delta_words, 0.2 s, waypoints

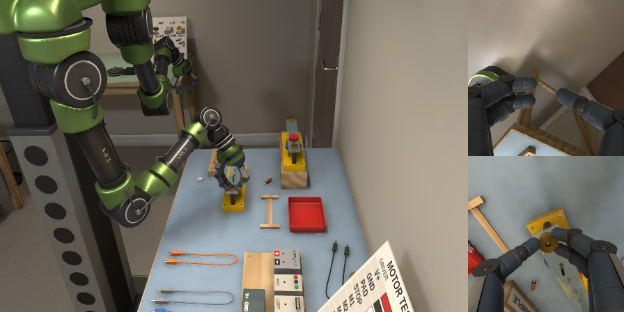R -44 754 1076, 0 100 0, -92 0 40, 15, tips 0 -16 144, 12 15 146, -12 17 146. L -267 710 1788, 0 100 0, 89 0 46, 22, tips 0 20 130, 12 -19 130, -12 -19 131. Base. Camera 851, -3 51 86, 100 5 0

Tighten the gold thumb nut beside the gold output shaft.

R right 1 up 1 away 1 cw 4 close 14t500519491i500483493m500482493 L right 0 open 1t500500500i500500500m500500500 B500500500
